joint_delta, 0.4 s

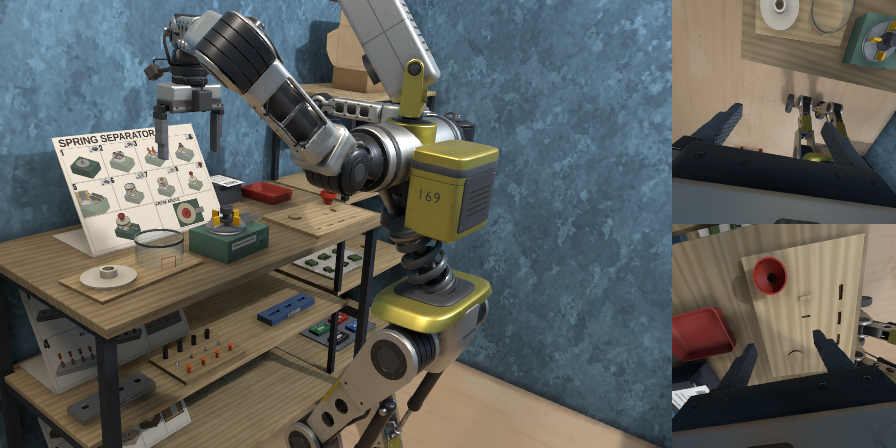R joints 89 45 -87 63 -91 92 -76, 555 -346 139, 0 0 -100, -100 -7 0, 78. L joints 2 128 17 114 132 -90 29, 321 326 332, 0 0 -100, 0 -100 0, 110. Torso joints 387. Base. Camera -536 1004 573, 56 -76 -33, -79 -61 8

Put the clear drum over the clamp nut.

R486504501375493482372500 B500500500
